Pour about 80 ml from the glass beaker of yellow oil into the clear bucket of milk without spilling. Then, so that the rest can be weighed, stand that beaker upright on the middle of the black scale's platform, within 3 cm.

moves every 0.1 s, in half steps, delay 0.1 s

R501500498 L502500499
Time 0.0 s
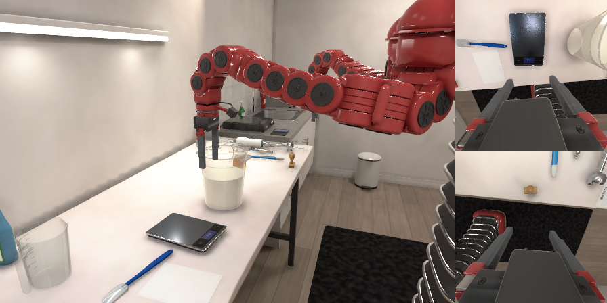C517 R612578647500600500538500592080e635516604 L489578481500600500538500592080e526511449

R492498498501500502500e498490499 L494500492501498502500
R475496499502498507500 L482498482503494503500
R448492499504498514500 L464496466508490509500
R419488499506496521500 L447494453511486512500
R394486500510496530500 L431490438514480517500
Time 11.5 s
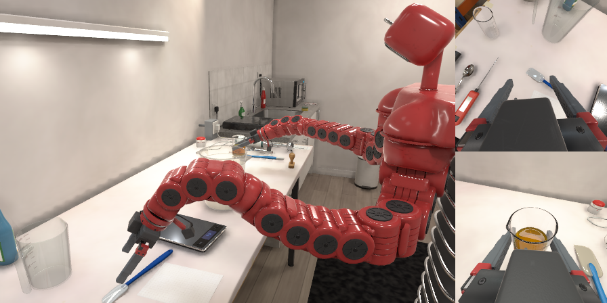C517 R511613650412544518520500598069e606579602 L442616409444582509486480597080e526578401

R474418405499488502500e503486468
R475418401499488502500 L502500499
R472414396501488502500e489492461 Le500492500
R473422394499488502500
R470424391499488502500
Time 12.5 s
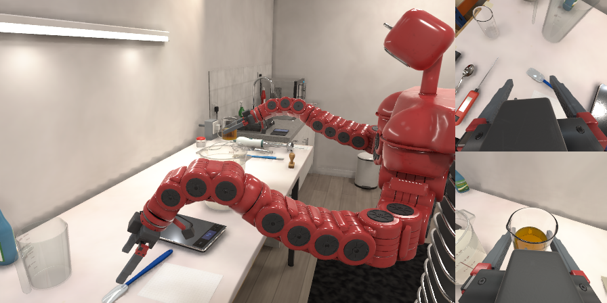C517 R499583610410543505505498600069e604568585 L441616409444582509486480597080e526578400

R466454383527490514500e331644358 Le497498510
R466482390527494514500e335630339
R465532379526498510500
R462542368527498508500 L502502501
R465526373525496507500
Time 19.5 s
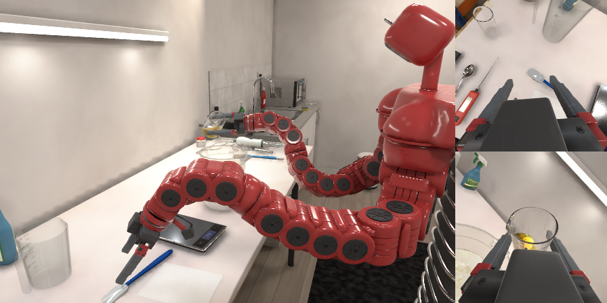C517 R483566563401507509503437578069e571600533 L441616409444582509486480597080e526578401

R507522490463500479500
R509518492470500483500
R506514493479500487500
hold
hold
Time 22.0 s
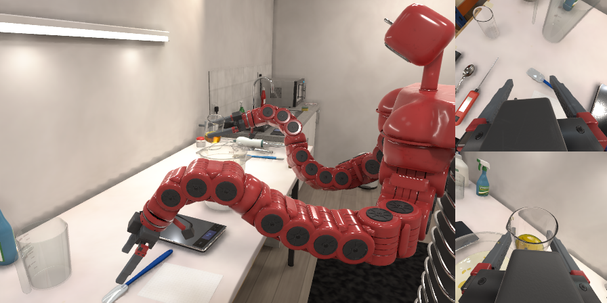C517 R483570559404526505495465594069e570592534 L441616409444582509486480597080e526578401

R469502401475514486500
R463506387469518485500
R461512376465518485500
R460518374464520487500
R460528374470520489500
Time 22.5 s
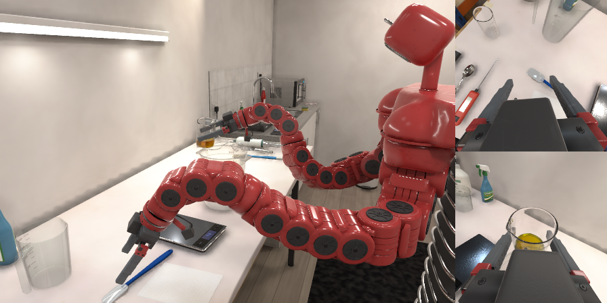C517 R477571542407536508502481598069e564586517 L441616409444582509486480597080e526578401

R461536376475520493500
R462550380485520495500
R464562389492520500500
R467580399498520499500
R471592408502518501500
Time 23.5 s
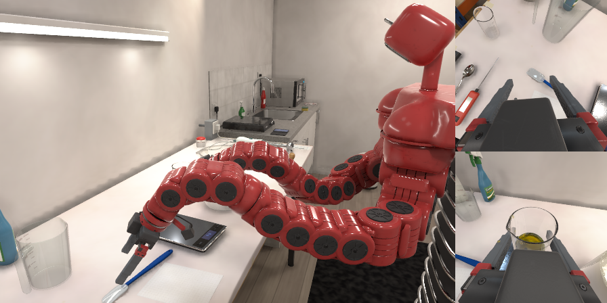C517 R460602496415544528532500595069e560600481 L441616409444582509486480597080e526578401

R500614492500514500500
R503594497500510500500
R504574501
R505552504
R506536502
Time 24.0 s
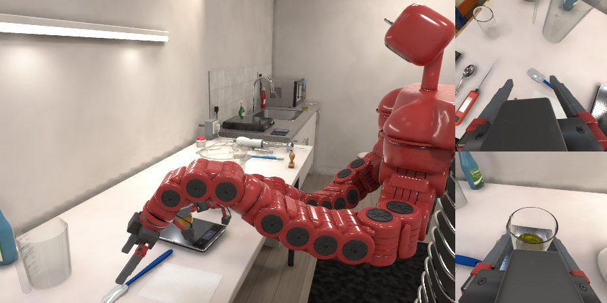C517 R459623493418544537541500591069e562613477 L441616409444582509486480597080e526578401

R504518501
hold
hold
hold
hold
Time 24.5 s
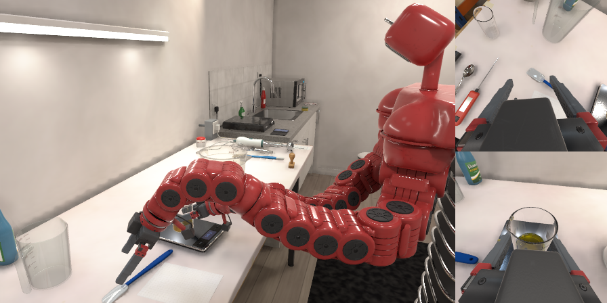C517 R460629493418544537541500591069e562615477 L441616409444582509486480597080e526578401

R501502502500500500514
hold
hold
hold
R509496497
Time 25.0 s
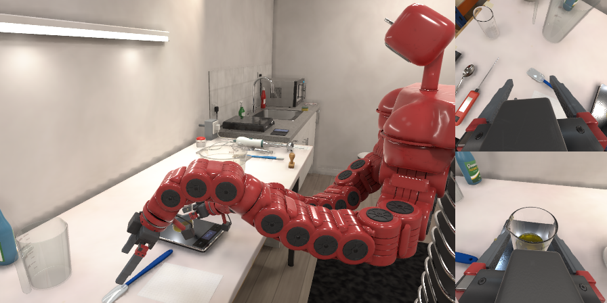C517 R459629493418544537541500591080e562615477 L441616409444582509486480597080e526578401

R521488492
R541478483
R562468474
R579460465
R593448461
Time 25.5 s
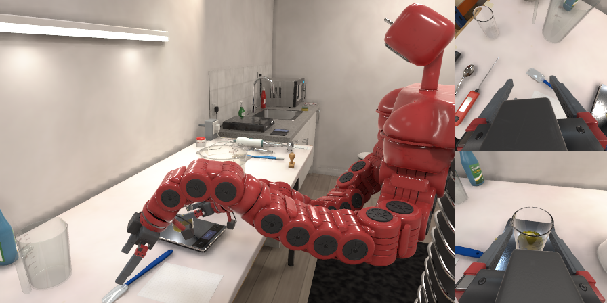C517 R465626491418544537541500591080e566616473 L441616409444582509486480597080e526578401

R593440459
R588440463e563472435
R571446471
R554454478
R535468487
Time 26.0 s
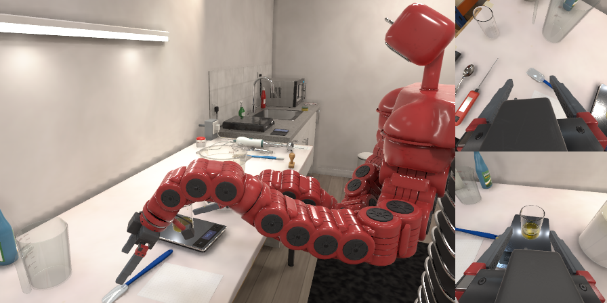C517 R483614483418544536540501591080e580613460 L441616409444582509486480597080e526578401

hold
hold
hold
R504500501
hold
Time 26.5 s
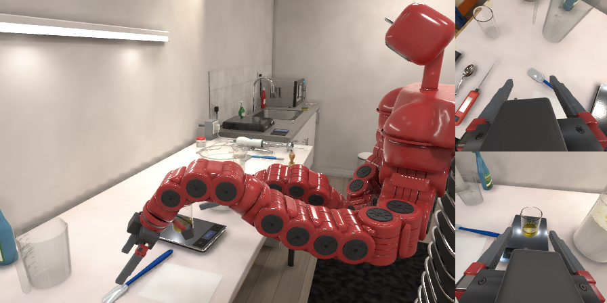C517 R487610481418544537541500591080e583610457 L441616409444582509486480597080e526578401

hold
hold
hold
hold
hold
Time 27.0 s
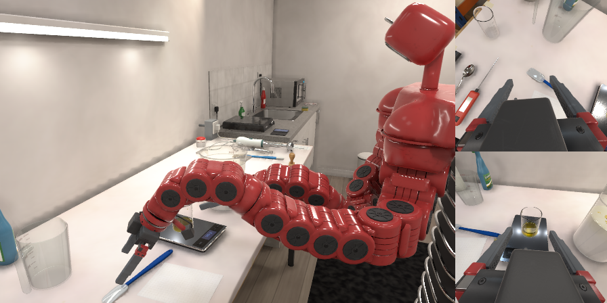C517 R487610481418544537541500591080e583610457 L441616409444582509486480597080e526578401

hold
hold
hold
hold
hold
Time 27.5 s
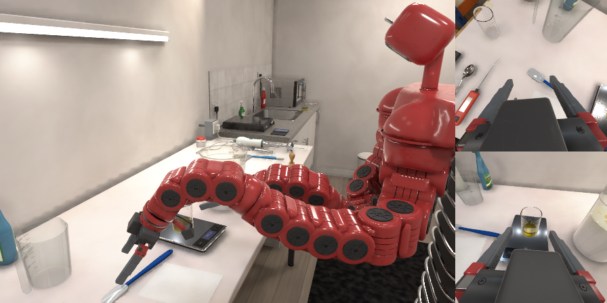C517 R487610481418544537541500591080e583610457 L441616409444582509486480597080e526578401

hold
hold
hold
hold
hold
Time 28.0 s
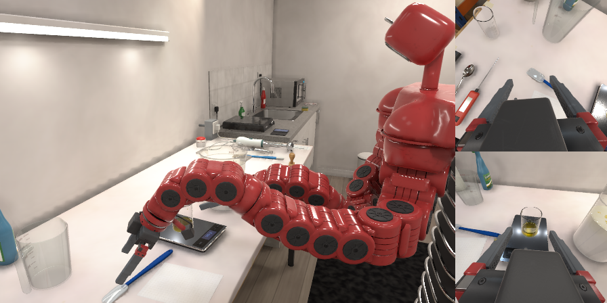C517 R487610481418544537541500591080e583610457 L441616409444582509486480597080e526578401

done
